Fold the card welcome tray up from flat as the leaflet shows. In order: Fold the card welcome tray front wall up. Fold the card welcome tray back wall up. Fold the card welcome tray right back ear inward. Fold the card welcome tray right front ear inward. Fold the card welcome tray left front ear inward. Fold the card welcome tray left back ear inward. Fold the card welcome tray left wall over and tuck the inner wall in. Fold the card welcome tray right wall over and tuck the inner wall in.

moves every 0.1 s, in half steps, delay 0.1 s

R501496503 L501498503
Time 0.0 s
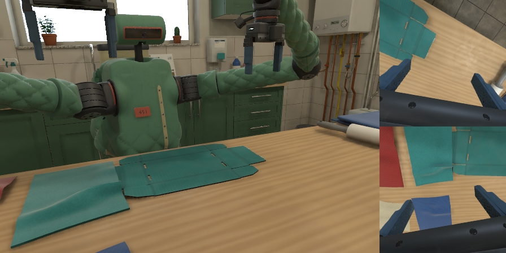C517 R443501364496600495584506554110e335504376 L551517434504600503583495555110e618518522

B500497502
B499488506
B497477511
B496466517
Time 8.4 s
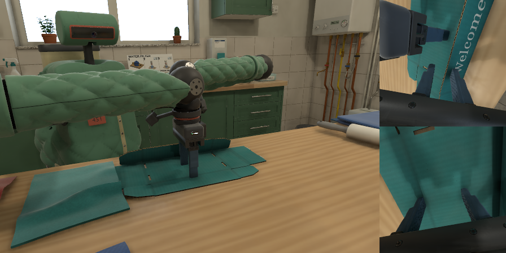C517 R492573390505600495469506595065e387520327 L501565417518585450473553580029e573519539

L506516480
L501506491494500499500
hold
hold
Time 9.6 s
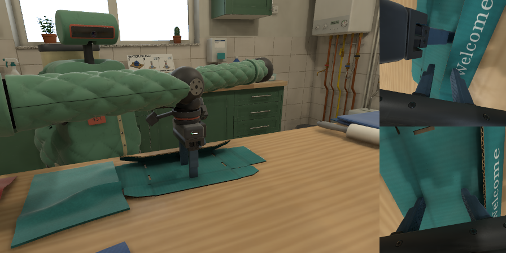C517 R492573390505600495469506595065e387520327 L502567415519581444474559577030e574522538

L496484510512500503500
L494480520524500508500
L500494531536498513500
R496520502 L503510540554500520486
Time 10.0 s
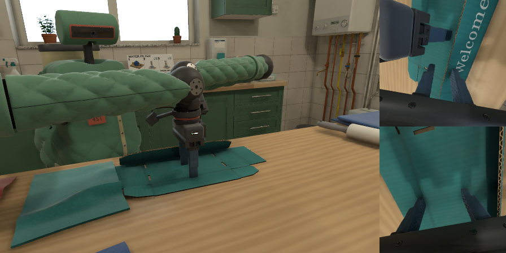C517 R492573390505600495469506595065e387520327 L501565418516588455472548583029e573519538

R496512502 L503518544573500527500e494482454
R495506504 L498514541576500529471
L496504526549500516500
L499502509
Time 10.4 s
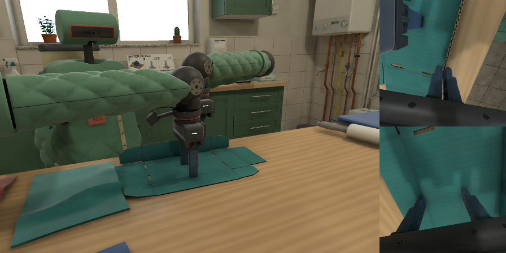C517 R492573390505600495469506595065e387519328 L502566426499600501468498595003e572515531

R498506503 L499502506503500499500
R498502503
R498488503
R503476495500500500490 L504502505
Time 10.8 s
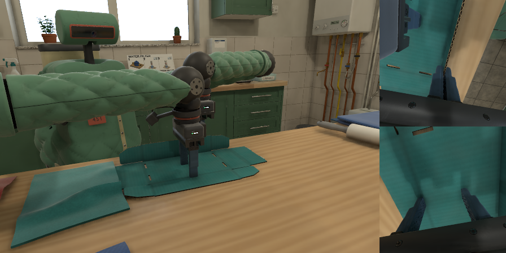C517 R492573391504600495469506595065e388519328 L502566426498600503468497595002e572515529

R518472478 L519500507503500499500
R535482470500504500500 L536500511503502499500
R552492485500506500500 L555500511500506500500
R559498504500506500500 L566500511500508500500
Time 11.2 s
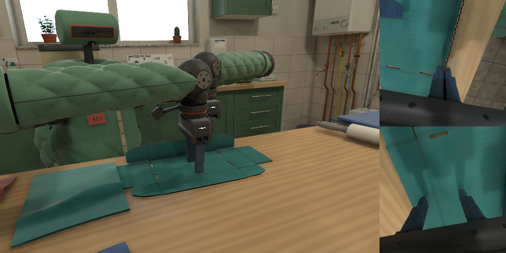C517 R497568386504600495471506595055e389518328 L508566427498600504469495595002e572516532

R564500514498506499500e564500521 L571500514500506500500e503516540
R566498515498508499500 L573500512500506500500
R563496513500508500500 L574498511500506500500
R558498513501506498500 L570498508501506498500
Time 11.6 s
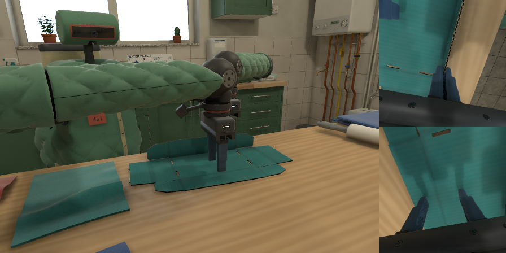C517 R511568389504600494476506597055e401517332 L523566429498600504474496597002e573518541

R546498510499504497500 L555500506501506498500
R531498507498504499500 L535502505500504500527
R512498503 L514502504
R502498501
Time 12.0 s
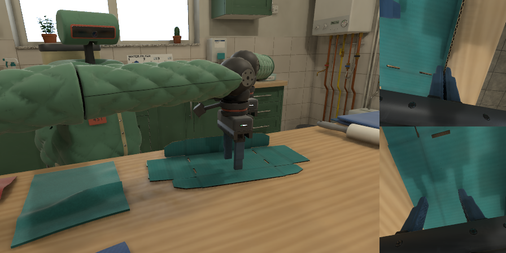C517 R520569390503600494479506598055e410517336 L534566430498600504478496597002e574521547

hold
hold
hold
L496488500498500499500
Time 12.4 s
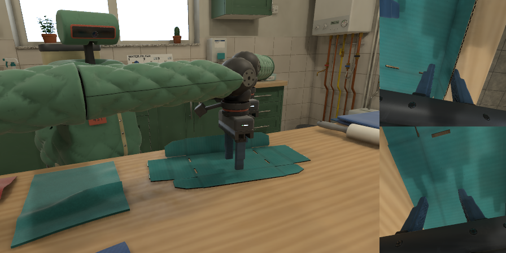C517 R521569390504600494479507598055e411517336 L534567430498600504478495597029e574521548

L497462498494500499500e497488501
R499496497 L494442491490512496500
R502494489503500499500e504506500 L484448473495546497500
R506494480506500501500 L479472461501578498500
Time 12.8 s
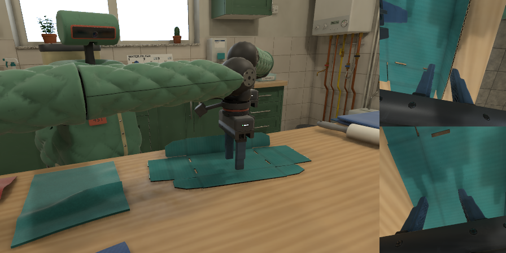C517 R521569390504600494479507598055e411518336 L534561430500600500481500598029e573518549

R509496470508500503500 L488496467504596498500
R513498468506500501500 L498516480504602498531e506526468
R511496467504500500500 L503534488503604499500
R507500469 L498550492503604499500e507540478
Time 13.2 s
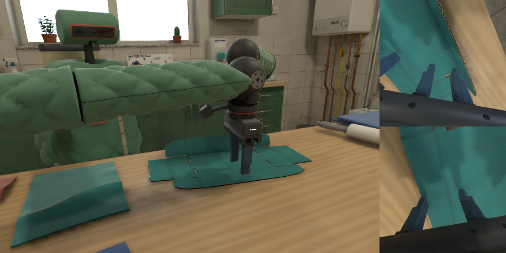C517 R524568384502600499479501598055e411519336 L534560422502600502554498584039e574520541

R501508479 L497560493502598497500
R498510492 L496556495502586497500
R497510498 L497542498501558498500
R497508501 L497526501500534500500
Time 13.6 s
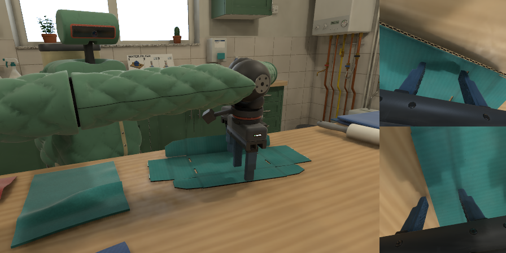C517 R524570380502600500479501598055e410520335 L534572420504600502594496532060e575528538

L499520502500516500500
L497514501
L497516501
hold
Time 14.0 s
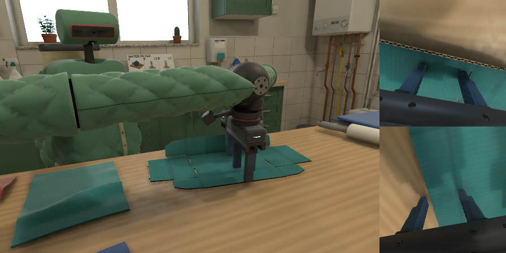C517 R524571380502600500479501598055e410521335 L534574420505600501597495522060e575530538

hold
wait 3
R496494500
hold
hold
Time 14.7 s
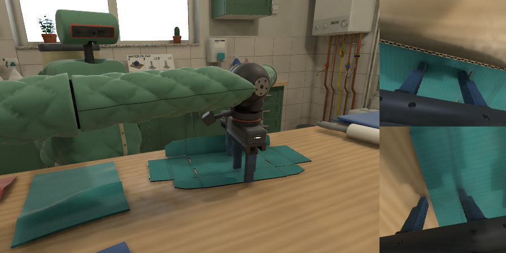C517 R524571380502600500479501598055e410521335 L534574420505600501597495522060e575530538

hold
R499508502 L498520499e500508493
R500518504500502500500 L498524499
R496514510 L499526497
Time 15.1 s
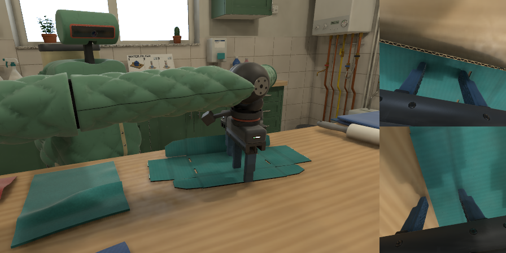C517 R524572380502600500479501598055e410522335 L534574420505600501597495522060e575530538

R494500513
R495492511 L500526496
R497486508
R500492500
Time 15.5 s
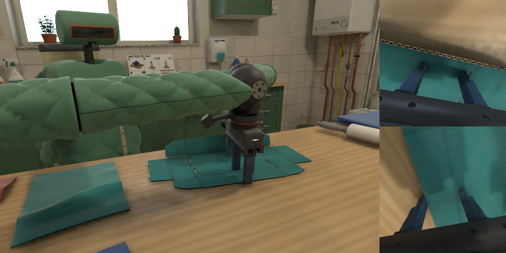C517 R524573382503600499480502598058e410522335 L534574420504600501597495522060e575530538

R501502494
R500506493
R500506496e502504501
R497502505
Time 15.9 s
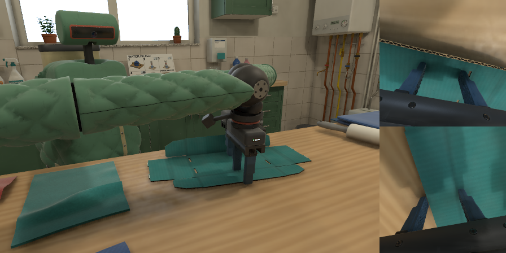C517 R524573381502600499480501598055e411523335 L534574420504600501597495522060e575530537

R497500512
R495496511503500499500
R496488510507500500500
R496480510512500503500
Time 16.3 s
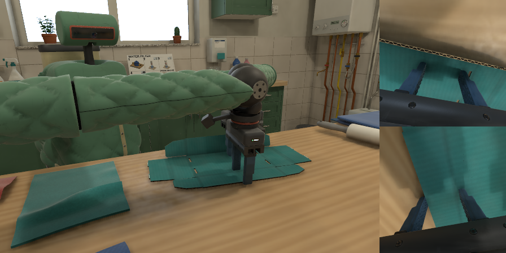C517 R524573381503600499480501598057e410522335 L534574420504600502597495522060e575530537

R495472511517500503500
R494468513518498504500
R495464516520498506506
R493462522523500505500
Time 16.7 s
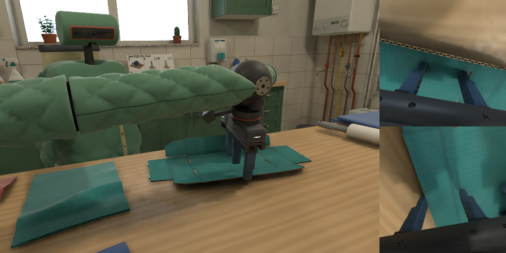C517 R524569382501600509480492598058e410523335 L534574420504600502597495522060e575530537

R494464529526500504500
R490470534529500506500
R489476536531498507490
R492486532532498508500e508536498
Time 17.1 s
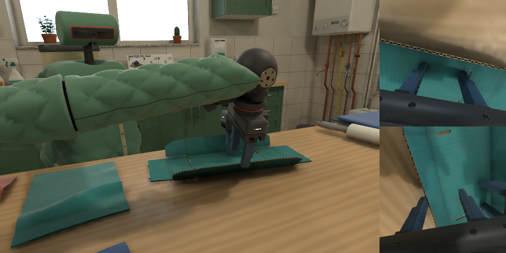C517 R523562386497597524481476595056e410525335 L534574420504600502597495522060e575530537

R492494528532500508481
R491506530531500507500
R490512531527500505500
R489520533525500506500
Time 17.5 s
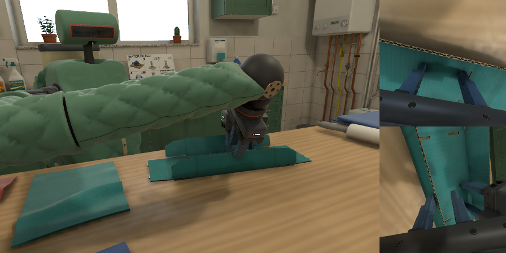C517 R522562392492589545483455587030e411532334 L534574420504600502597495522060e575529537

R489524533521500504500
R492518521512500503500
hold
hold
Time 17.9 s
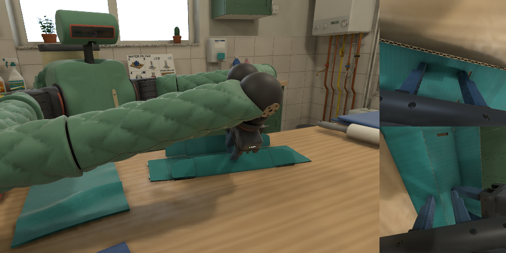C517 R520566397490582556484443581029e410540333 L534574420504600502597495522060e575529537

hold
hold
hold
R492500495492500497500
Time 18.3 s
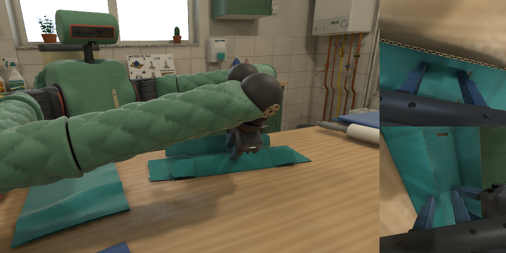C517 R520566397490582556484443580029e411540333 L534574420504600502597495522060e575529537

R486494482482500496540
R475492465473500495540e478458493
R463494453467500493540
R448500455463500491531
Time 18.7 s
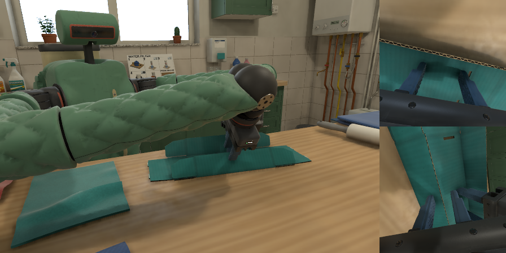C517 R519565395492587549483451585029e407535332 L534574420504600502597495522060e575530537

R433506463463500491500
R422516463462500493500e434466480
R415522463462500493500
R409526469461500490500
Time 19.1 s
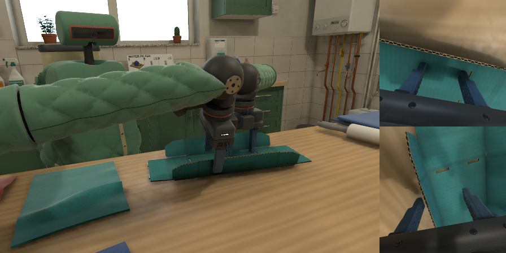C517 R504566385498598520481480596070e394526328 L534574420504600502597495522060e575530537

R405532483463498491500e427482485
R430520518475500494500
R465510552489500498500
R495504568
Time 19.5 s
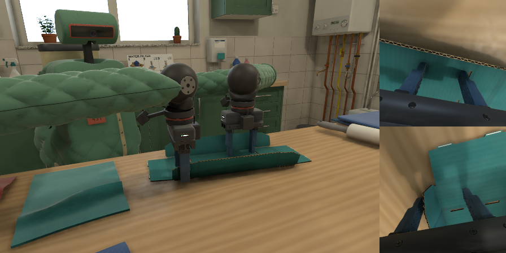C517 R486571383505600495480505598070e379521325 L534574420504600502597495522060e575529538

R514500568
R533498553e561492519
R545498538
R552498523
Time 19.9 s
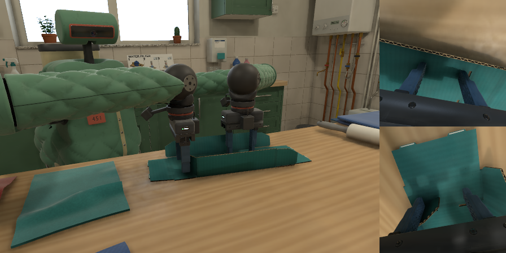C517 R489571396504600494480507598070e389520328 L534574420504600502597495522060e575530537

R549494516
R511478512
R468456510
R443436512e464470494
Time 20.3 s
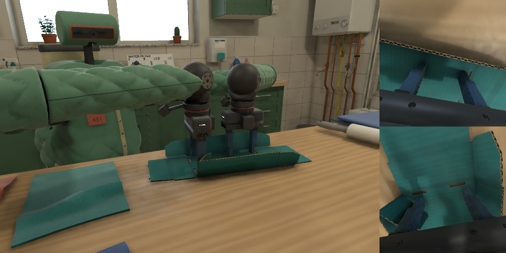C517 R497570400504600494480506598070e397518331 L534574420504600502597495522060e575530537

R436432519
R440452540
R444484555e493486503
R465518544
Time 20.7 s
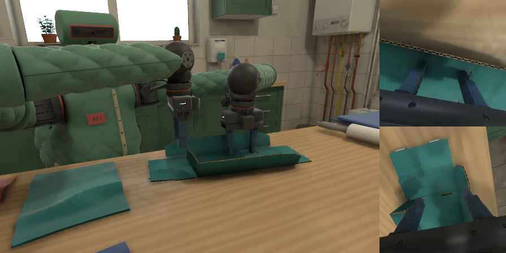C517 R485558406505600494480507598070e390512330 L535574420504600501597495522060e575530537

R483544523
R496558502
R500560486
R505542458e482530487
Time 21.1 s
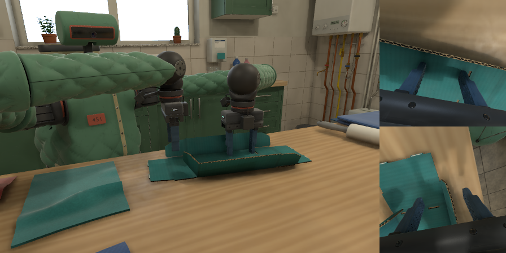C517 R480565412504600494480506598070e391514330 L535574420504600501597495522060e575530537

R510522438
R519506439
R530504448
R549498471
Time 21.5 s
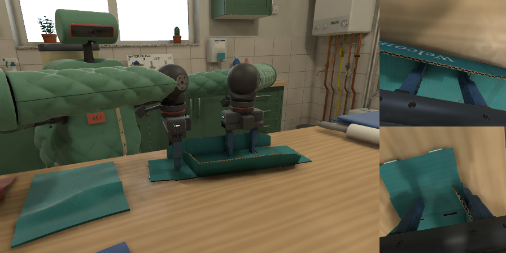C517 R483572401504600495480506598070e387519327 L535574419504600501597495522060e575529537

R563496494e549498516
R565496510
R563496513
R557496514
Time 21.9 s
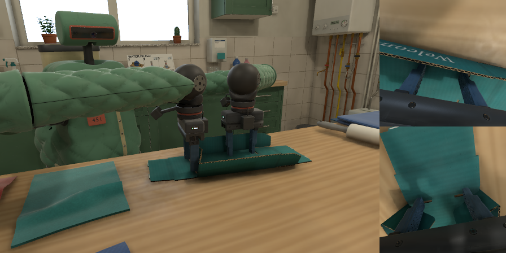C517 R495572398504600495480506598070e394519330 L535574419504600502597495522060e575530537

R542498512498500499490
R524494508498500499490
R506492501500500500460
R498494499501500498490
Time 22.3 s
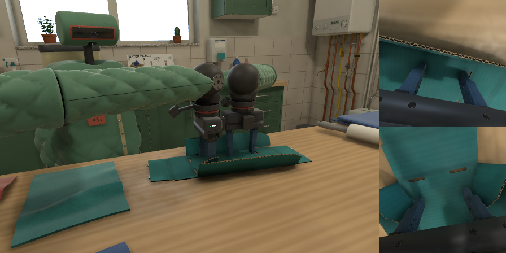C517 R504571400503600494480507598062e404519333 L535574419504600501597495522060e575530537

R498500499501500498467
R497504498
R494508499
R496508500
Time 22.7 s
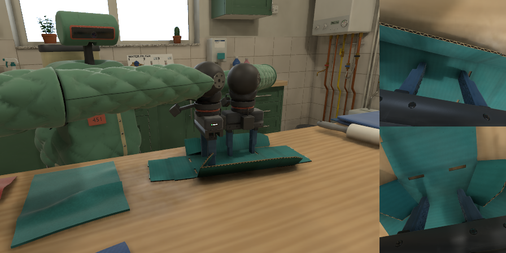C517 R505571400504600494480506598048e404519333 L535574419504600501597495522060e575530537

R499508502
R500510500
R498512499
R497512498
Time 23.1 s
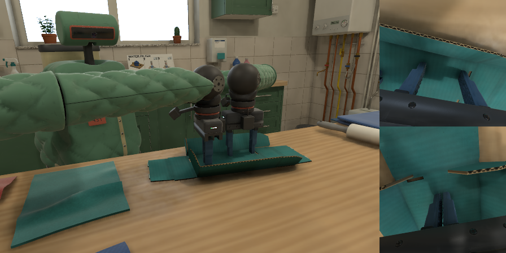C517 R504573400504600494480506598004e404520333 L535574419504600501597495522060e575530537

hold
hold
hold
R497518498 L503518499500500500500
